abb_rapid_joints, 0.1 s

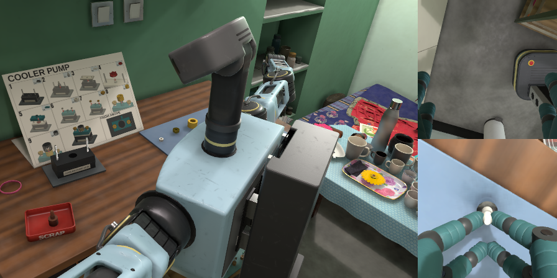R joints 77 95 -97 31 -72 81 -75, 172 -797 59, 0 0 -100, -99 -16 0, 3, tips 19 -10 130, 19 10 131, -19 5 130, -19 -6 130. L joints 30 119 -26 111 -64 88 -83, 337 470 222, 0 0 -100, 0 -100 0, 112, tips 19 66 131, 19 -66 131, -19 -66 131, -19 66 131. Torso joints 636. Base. Camera -160 576 811, 32 -78 -55, -89 -44 11
T_ROB_R: MoveAbsJ [77.5,95.4,-97.2,31.3,-72.4,80.9,-74.9], vmax, fine, tool0;
T_ROB_R: g_MoveTo 3.3;
T_ROB_R: Set_thumb [18.5,-9.6,130.4];
T_ROB_R: Set_index [18.6,9.9,130.8];
T_ROB_R: Set_middle [-18.6,5.4,130.3];
T_ROB_R: Set_ring [-18.6,-5.7,130.2];
T_ROB_L: MoveAbsJ [30.0,119.0,-26.0,111.2,-64.2,87.6,-83.3], vmax, fine, tool0;
T_ROB_L: g_MoveTo 111.7;
T_ROB_L: Set_thumb [18.6,66.1,131.0];
T_ROB_L: Set_index [18.6,-66.1,131.0];
T_ROB_L: Set_middle [-18.6,-66.1,131.0];
T_ROB_L: Set_ring [-18.6,66.1,131.0];
Set_torso [635.6];
Set_base [0.0,0.0,0.0];

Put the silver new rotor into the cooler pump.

T_ROB_R: MoveAbsJ [77.7,95.7,-95.5,31.5,-74.2,81.9,-74.7], vmax, fine, tool0;
T_ROB_R: g_MoveTo 0.2;
T_ROB_R: Set_thumb [18.5,0.1,126.0];
T_ROB_R: Set_index [18.6,-6.7,123.2];
T_ROB_R: Set_middle [-18.6,-8.2,123.4];
T_ROB_R: Set_ring [-18.6,8.0,123.2];
Set_base [0.1,0.0,0.0];
